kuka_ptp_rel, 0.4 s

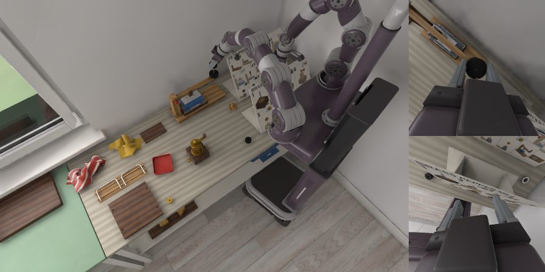R joints -13 -3 30 126 0 27 -6, 303 -131 318, 0 0 -100, 32 -95 0, 72. L joints -23 52 15 62 -34 35 67, 638 19 276, 45 16 -88, 31 -95 -1, 46. Torso joints 840. Base. Camera -148 788 1345, 39 -32 -86, -72 -69 -7

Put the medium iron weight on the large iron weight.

L: PTP_REL {A1 0.07, A2 0.06, A3 0.65, A4 0.28, A5 -0.79, A6 -0.85, A7 0.90}
L: GRIP(34.7)
